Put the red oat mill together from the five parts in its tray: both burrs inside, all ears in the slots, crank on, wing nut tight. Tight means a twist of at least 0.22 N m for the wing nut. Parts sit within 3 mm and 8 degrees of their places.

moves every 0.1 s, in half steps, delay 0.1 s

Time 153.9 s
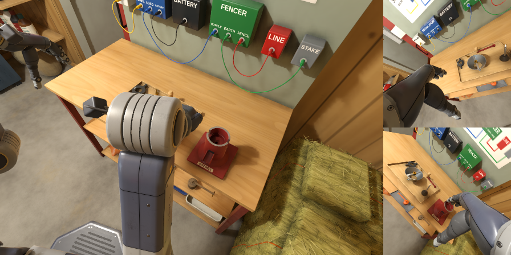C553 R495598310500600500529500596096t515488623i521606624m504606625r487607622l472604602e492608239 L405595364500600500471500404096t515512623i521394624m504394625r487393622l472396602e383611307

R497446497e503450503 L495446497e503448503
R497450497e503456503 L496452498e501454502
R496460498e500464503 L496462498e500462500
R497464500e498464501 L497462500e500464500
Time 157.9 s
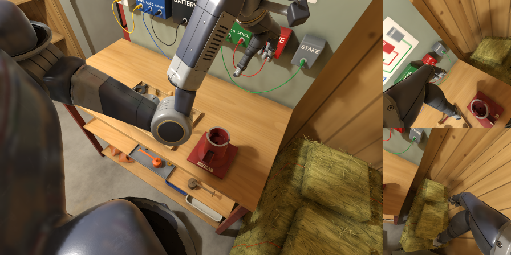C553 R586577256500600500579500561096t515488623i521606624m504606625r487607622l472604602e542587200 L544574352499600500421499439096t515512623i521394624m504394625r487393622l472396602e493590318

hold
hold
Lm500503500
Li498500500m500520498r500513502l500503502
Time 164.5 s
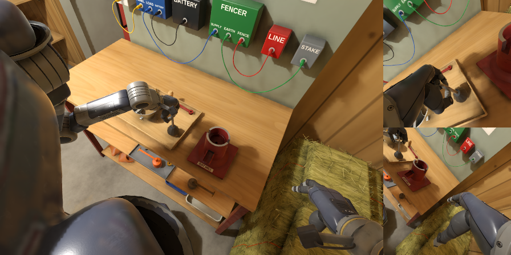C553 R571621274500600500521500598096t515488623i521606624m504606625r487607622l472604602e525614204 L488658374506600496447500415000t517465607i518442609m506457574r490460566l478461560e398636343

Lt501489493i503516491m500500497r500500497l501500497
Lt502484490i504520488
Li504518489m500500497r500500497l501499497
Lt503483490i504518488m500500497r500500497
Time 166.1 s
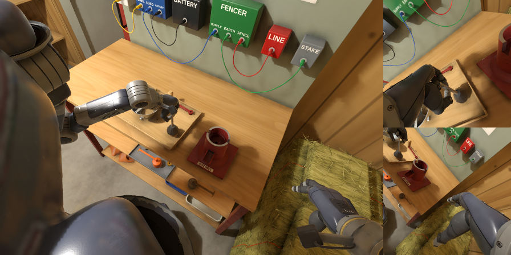C553 R571621274500600500521500598096t515488623i521606624m504606625r487607622l472604602e525614203 L488657374506600496447500415000t517464606i519445609m506455563r490458557l478459551e398636343

Lt502484490i503515490
L499498498r499499499
hold
Lt503483489i504515489r500499500
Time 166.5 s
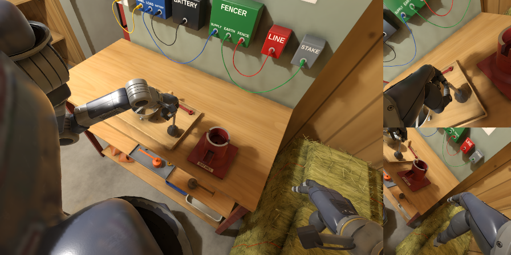C553 R571620274500600500521500598096t515488623i521606624m504606625r487607622l472604602e525614204 L488656374506600496447500415000t518460605i520450606m506455563r490458556l478459551e399637342

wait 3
Lt503483489
Lt502486492i502511492m500501501r500500501
Lt501497499i500499498m500502504r500502504l500500503
Lt500509501i498487501m500503508r500503508l501502506
Lt500511501i498485502m500501506r500501505l500502504
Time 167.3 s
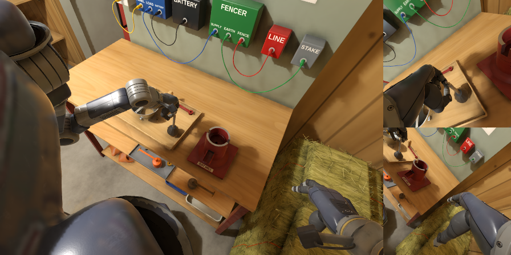C553 R571621274500600500521500598096t515488623i521606624m504606625r487607622l472604602e525614204 L488656374506600496447500415000t518459605i520450606m507456564r490458557l478459552e399637342

Lt500511502i498488502m500500504r500500503l500501502
Lt500507501i499494500m500500502r500500502l500500502
Lt500503500i500498500m500499504r500500502
Lr500500502
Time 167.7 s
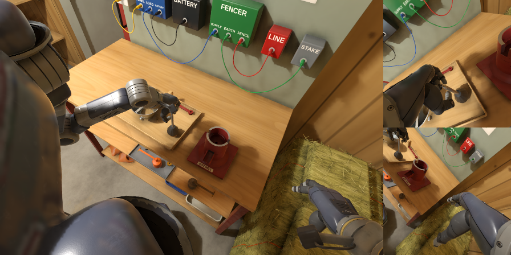C553 R571621274500600500521500598096t515488623i521606624m504606625r487607622l472604602e525614204 L488656374506600496447500415010t517472607i517434608m507457571r490459564l478460557e399637342

L498502501r500500502l501500501
L498508501
L498512501i500501500l500500501
L498512501
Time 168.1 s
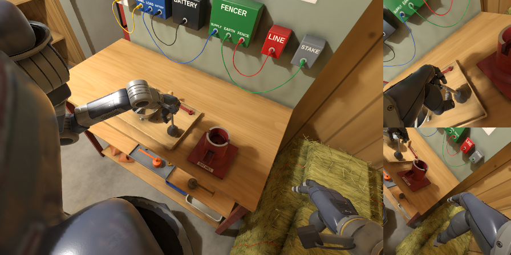C553 R571621274500600500521500598096t515488623i521606624m504606625r487607622l472604602e525614204 L488657374506600496447500415012t518472606i518434608m507456574r490459566l479460559e399637342

L500508500
hold
hold
L497500497t500498500i500502500
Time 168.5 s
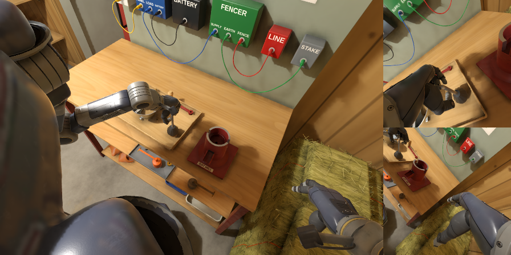C553 R571621274500600500521500598096t515488623i521606624m504606625r487607622l472604602e525614204 L488658374506600496447500415011t518472606i518435608m507456574r490459566l478460559e398636342

Lt500495500i500505500
Li500505500
Li501505500
Lt500498500i501505500
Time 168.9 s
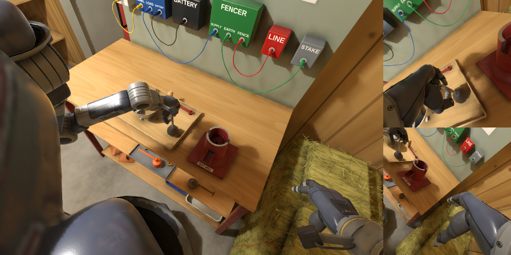C553 R571621274500600500521500598096t515488623i521606624m504606625r487607622l472604602e525614204 L488659374506600496447500415005t518468606i518439608m507456574r490459566l478460559e398636343

Li501505500
Lt500498500i500505500
Lt500502500i500505500
Lt500498498i500504497
Lt501490494i502510493m500500498r500500497l501500498
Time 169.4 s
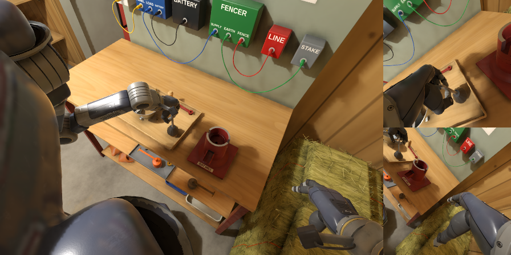C553 R571621274500600500521500598096t515488623i521606624m504606625r487607622l472604602e525614204 L488658374506600496447500415001t517467607i519445609m507456574r490459566l478460559e398636343

Lt502482490i503514489m500500497
Lt502482490i504516488m500500497r500500497l501500497
Lt502486493i503513491m500500497r500500497
Lt501491496i502509494m500500497l501500498
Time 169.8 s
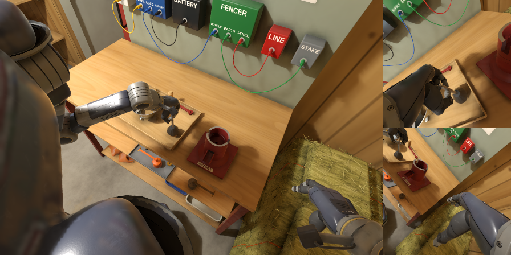C553 R571621274500600500521500598096t515488623i521606624m504606625r487607622l472604602e525614204 L488659374506600496447500415000t518465606i519445608m507456571r490459563l479460557e398636343

Lt501493496i502507495m500500497r500500497l500500498
Lm500500497l500500498
Lm500500497r500499497l500500498
hold
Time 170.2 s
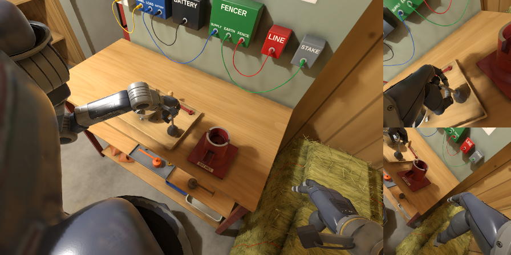C553 R571621274500600500521500598096t515488623i521606624m504606625r487607622l472604602e525614204 L488659374506600496447500415000t518465606i520445608m507456567r490460560l479460554e398636343

Li500508495m500500497r500499497l500499498
hold
hold
Lt501494497m500499499r500499499l500499499
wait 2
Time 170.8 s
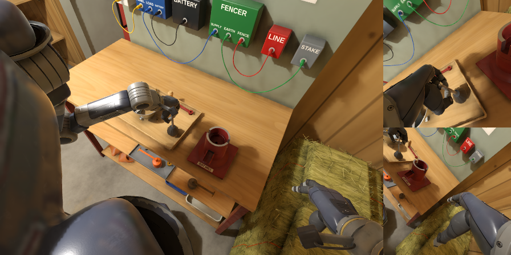C553 R571621274500600500521500598096t515488623i521606624m504606625r487607622l472604602e525614204 L488659374506600496447500415000t518465606i519445608m507456563r490458557l479459552e398636343

Lt500497499i501504498
L494498499t500499500i500501500m500501500r500501500
Lt500502500i500498500
Lt500503501i499497500
Lt500504500i500497499
Lt500502500
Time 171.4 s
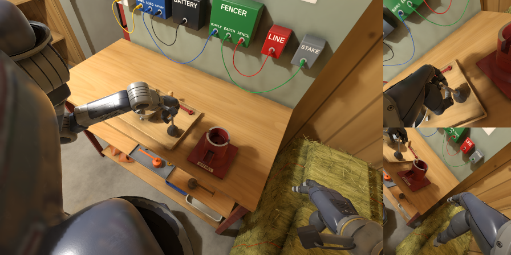C553 R571621274500600500521500598096t515488623i521606624m504606625r487607622l472604602e525614204 L488658374506600496447500415003t518467606i518442608m507456563r490459556l478459551e398636343

Lt500499500i500497500m500500503r500501502l500501502
Lm500500506r500500504l501503503
Lt500496500i500504500m499500511r500501509l501502508
Lt500495500
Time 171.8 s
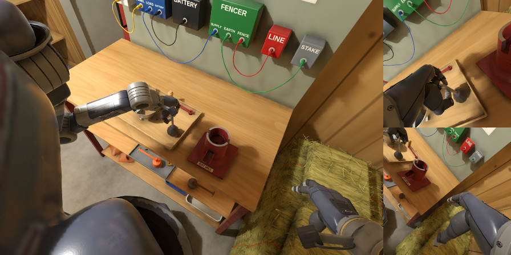C553 R571621274500600500521500598096t515488623i521606624m504606625r487607622l472604602e525614204 L488658374506600496447500415005t518468607i518439608m507456566r490459558l478460553e398636343

hold
Lt500501500i500503500m500500501
Lt501495496i502506496m500500499r500500499l500500499
Lt502488492i503513492m500500497r500500497l500500498
Lt502482489i503517488m500500497l500500497
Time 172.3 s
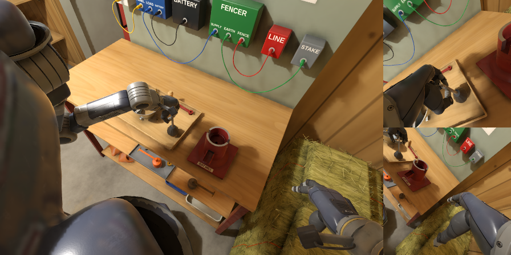C553 R571621274500600500521500598096t515488623i521606624m504606625r487607622l472604602e525614204 L488659374506600496447500415000t518465606i519444608m506456573r490460565l479461559e398636343

Lm500500497r500500497
Lt502482490i504517489m500500497r500500497l501500498
Lm500500497l501499498
Lt502482489m500500497r500500497l500499498
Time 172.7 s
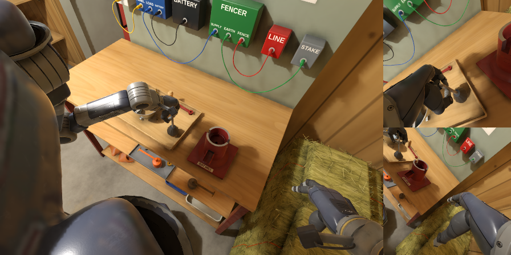C553 R571621274500600500521500598096t515488623i521606624m504606625r487607622l472604602e525614204 L488658374506600496447500415000t518464606i519444608m506456569r491460561l479461556e397636343

Li504518488m500500497l500500498
L496496498m500500497r500499497l500500498
hold
L497494500m500500497l500499498
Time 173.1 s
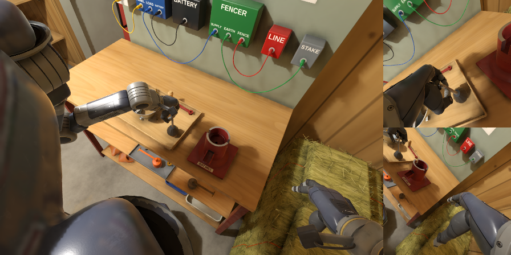C553 R571621274500600500521500598096t515488623i521606624m504606625r487607622l472604602e525614204 L488658374506600496447500415000t518464606i519444608m506456565r491460558l479460553e397636343

L499492498m500499498r499499499
L499488498
L499486498
L499488498i504517487m500499499r500499499l500499499
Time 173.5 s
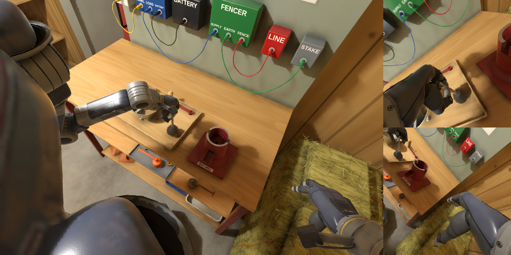C553 R571621274500600500521500598096t515488623i521606624m504606625r487607622l472604602e525614204 L488657374506600496447500415000t518464606i519445609m506455563r490459557l479459552e398636342

L496488498
L496488498
hold
hold
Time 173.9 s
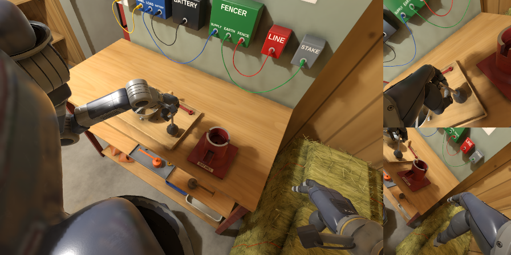C553 R571621274500600500521500598096t515488623i521606624m504606625r487607622l472604602e525614203 L488655374506600496447500415000t518464606i519444609m506455562r490458556l478458551e399637342

hold
L497492500
L497486500
L497476500
L499468498
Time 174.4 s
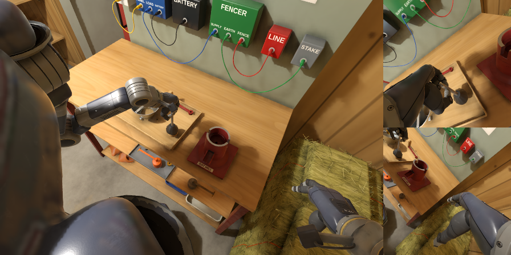C553 R571621274500600500521500598096t515488623i521606624m504606625r487607622l472604602e525614203 L488654374506600496447500415000t518464606i519444609m506455562r490458556l478458551e400637341

L500452497
L506440495
L517434489
L525436480
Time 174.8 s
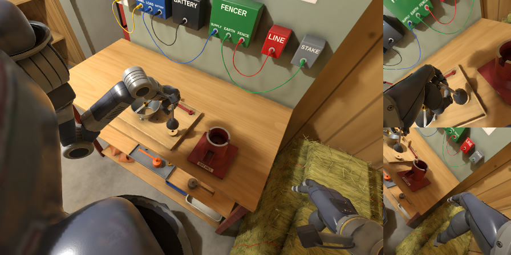C553 R571620274500600500521500598096t515488623i521606624m504606625r487607622l472604602e525614204 L489643374506600496447500415000t518464606i519444609m506455562r490458556l478458551e412641333

L536436474e633482411
L546438471e625468422
L558442466e609460441
L567448462e590460453
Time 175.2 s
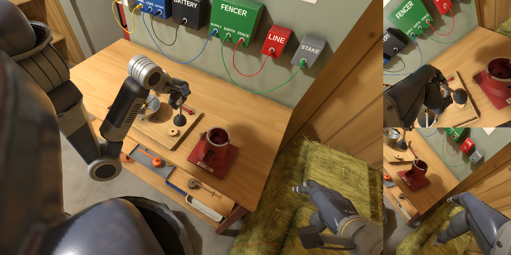C553 R571621274500600500521500598096t515488623i521606624m504606625r487607622l472604602e525614204 L497632369506600496447500415000t518464606i519445609m506455562r490458556l478458551e440638314

L573454459500502500500e574462461
L575458455e560460467
L575460455e551460471
L570466456e542464476
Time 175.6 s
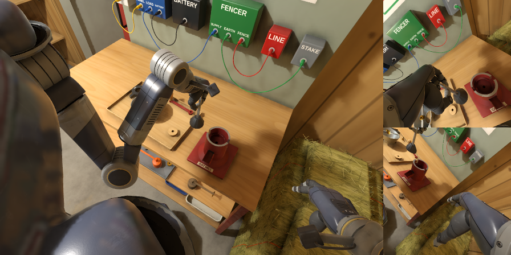C553 R571621274500600500521500598096t515488623i521606624m504606625r487607622l472604602e525614204 L513622360506600496446500416000t518464606i519445609m506455562r490458556l478458551e457628305

L561478461e531472481
L553494467e519482485
L543508473e508492491
L533518481e499500496
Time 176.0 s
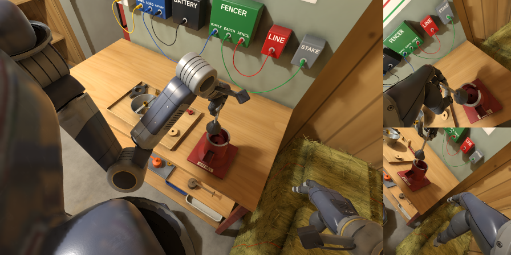C553 R571621274500600500521500598096t515488623i521606624m504606625r487607622l472604602e525614204 L528618351506600496446500416000t518464606i519445609m506455562r490458556l478458551e464622301

L521524488t503483489i504518486r500499500e492506499
L511524494e487510500
L502518496e488510502
L497512497e491508502
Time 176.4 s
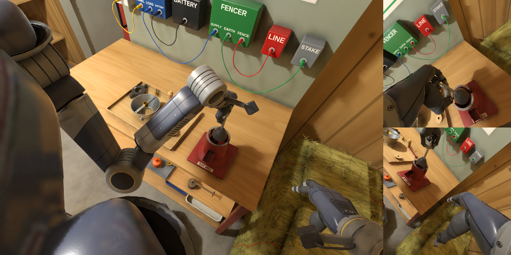C553 R571621274500600500521500598096t515488623i521606624m504606625r487607622l472604602e525614204 L534624348506600496446500416000t518464606i519445608m506455562r490457556l478458551e463623301

Le496504501
L496498501
hold
hold
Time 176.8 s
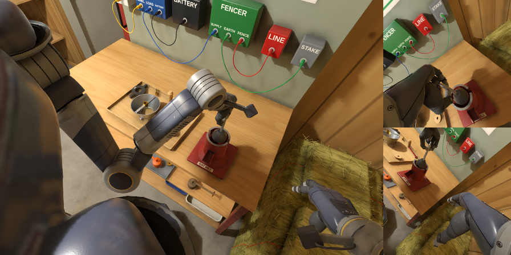C553 R571621274500600500521500598096t515488623i521606624m504606625r487607622l472604602e525614204 L534626348506600496446500416000t518464606i519445608m506455562r490457556l478458551e461624302

hold
hold
L496494501
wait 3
L497498503
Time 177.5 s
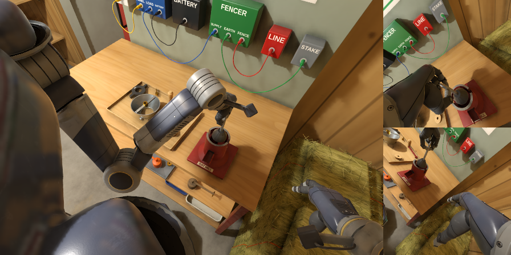C553 R571621274500600500521500598096t515488623i521606624m504606625r487607622l472604602e525614204 L534626348506600496446500416000t518464606i519445608m506455562r490457556l478458551e461624302

L495504504
L495506504
L495506504
L495506504
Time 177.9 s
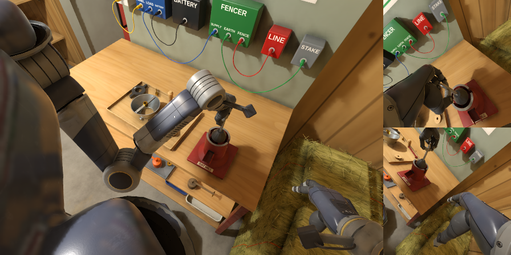C553 R571621274500600500521500598096t515488623i521606624m504606625r487607622l472604602e525614204 L534627349506600496446500416000t518464606i519445608m506455562r490457556l478458551e461625302

L495506504
L494506502
L496506501
L497506500
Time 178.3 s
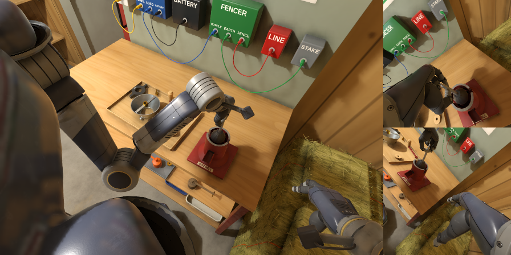C553 R571621274500600500521500598096t515488623i521606624m504606625r487607622l472604602e525614204 L533629349506600496446500416000t518464606i519445608m506455562r490457556l478458551e459626303

L496506501
L496506501
L498506501
L498506501
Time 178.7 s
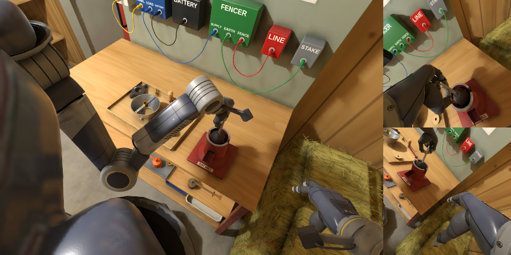C553 R571621274500600500521500598096t515488623i521606624m504606625r487607622l472604602e525614204 L533632349506600496446500416000t518464606i519445608m506455562r490457556l478458551e458627303

L497506500
L497506500
L497506500
L496508501
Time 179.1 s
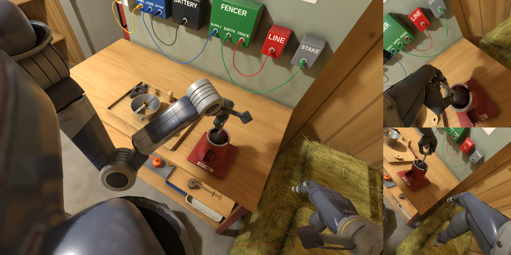C553 R571621274500600500521500598096t515488623i521606624m504606625r487607622l472604602e525614204 L534634349506600496446500416000t518464606i519445608m506455562r490457556l478458551e457628304

L496512501
L497496503
Lt502482491
hold
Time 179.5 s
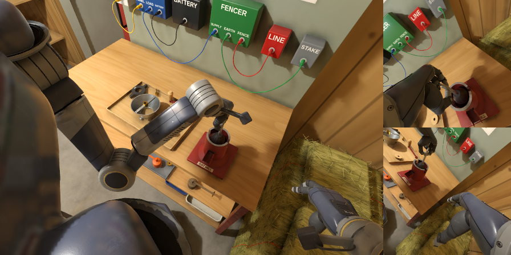C553 R571621274500600500521500598096t515488623i521606624m504606625r487607622l472604602e525614204 L533634349506600496446500416000t518465606i519445608m506455562r490457556l478458551e457628304

hold
hold
hold
hold
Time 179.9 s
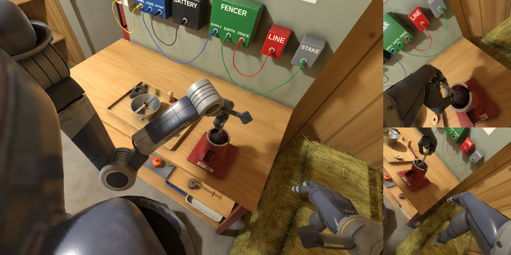C553 R571621274500600500521500598096t515488623i521606624m504606625r487607622l472604602e525614204 L534634349506600496446500416000t518464607i519445608m506455562r490457556l478458551e457628304

L496496501
hold
L497492500
L497490500
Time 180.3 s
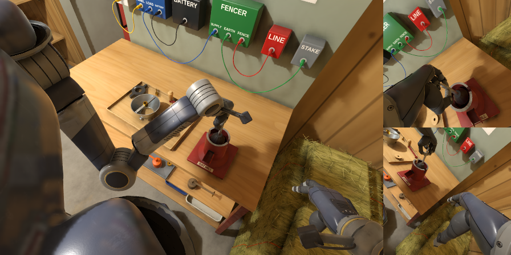C553 R571621274500600500521500598096t515488623i521606624m504606625r487607622l472604602e525614204 L533634349506600496446500416000t518464607i519445608m506455562r490457556l478458551e457628304

hold
hold
L494496499
L494498499
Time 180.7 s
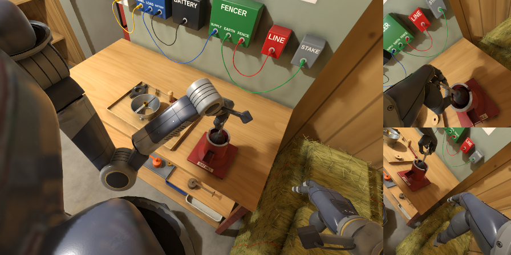C553 R571621274500600500521500598096t515488623i521606624m504606625r487607622l472604602e525614204 L534633349506600496446500416000t518464607i519445608m506455562r490457556l478458551e457627304

L496502498
L497504500
L497506500
L497506500
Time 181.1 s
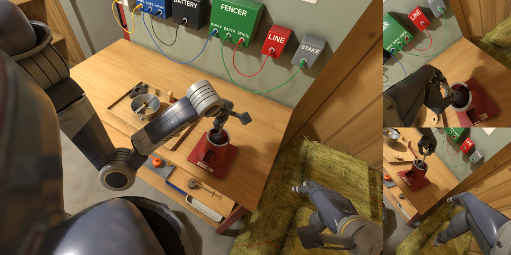C553 R571621274500600500521500598096t515488623i521606624m504606625r487607622l472604602e525614204 L533635349506600496446500416000t518464607i519445608m506455562r490457556l478458551e456628304

L497506500
L496506501
L496506501
L497506500
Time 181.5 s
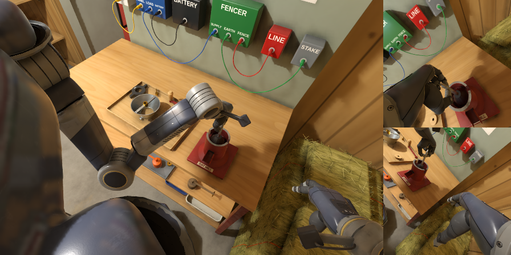C553 R571621274500600500521500598096t515488623i521606624m504606625r487607622l472604602e525614204 L533637349506600496446500416000t518464607i519445608m506455562r490457556l478458551e455629305

L497506500
L497504500502502499500
hold
L497502503500500500500
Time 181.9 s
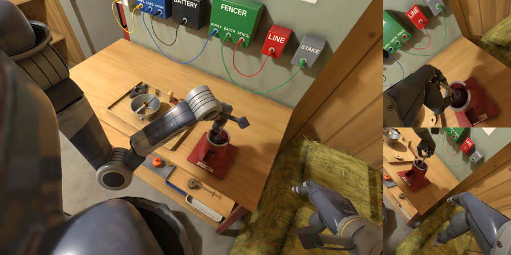C553 R571621274500600500521500598096t515488623i521606624m504606625r487607622l472604602e525614204 L533638349506600496446500416000t518464607i519445608m506455562r490457556l478458551e454630305

hold
L498496501500500500500
hold
hold
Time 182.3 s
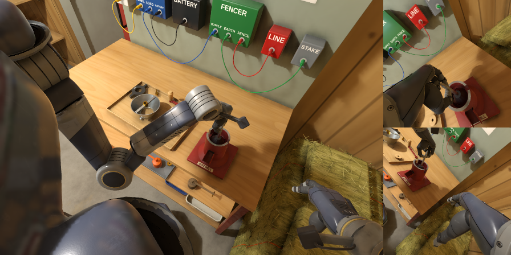C553 R571621274500600500521500598096t515488623i521606624m504606625r487607622l472604602e525614204 L533638349506600496446500416000t518464607i519445608m506455562r490457556l478458551e454630305

hold
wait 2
L496500501t502486492i503515489
Lt501494497i501506496
Lt500501500i500499500
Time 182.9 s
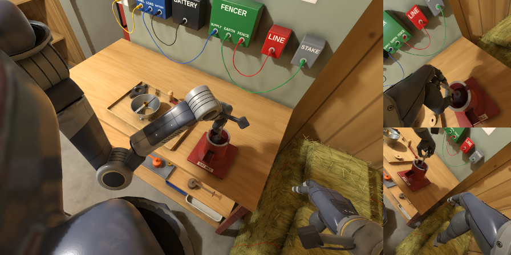C553 R571621274500600500521500598096t515488623i521606624m504606625r487607622l472604602e525614204 L533638349506600496446501416000t518465607i519445608m506455562r490457556l478458551e454630305

Lt500502500i500498500
Lt500504501i500497500
Lt500504501i499496500
Lt499510500i498488499m500501505r500502504l500501501
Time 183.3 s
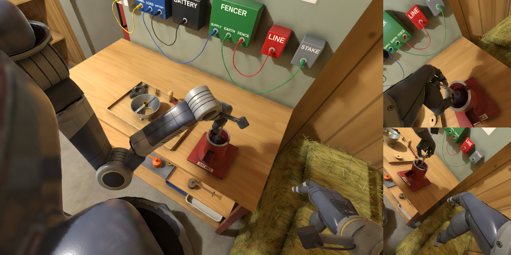C553 R571621274500600500521500598096t515488623i521606624m504606625r487607622l472604602e525614204 L533638349506600497446501416004t518468607i519442608m506455562r490457556l478458551e454630305

Lt499510500m500502507r500501503l500502505
Lt499509500i499493500m500502507r500503504l500501504
Lt500500499m500500506r500501505l500500504
L497496500t500497499m500500505l501501504
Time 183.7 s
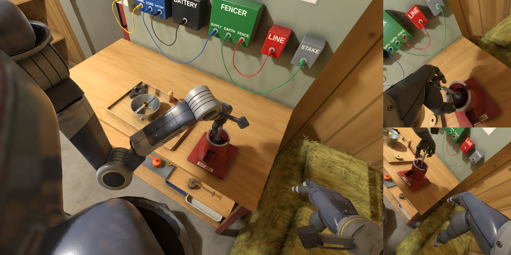C553 R571621274500600500521500598096t515488623i521606624m504606625r487607622l472604602e525614204 L533638349506600496446501416020t517479608i517431608m506457570r490460560l478460555e454630305

L499482498t500496499r500500504l501501504
L498462501
L495444504m500500501r500500502
L489436509500498500500l500500501
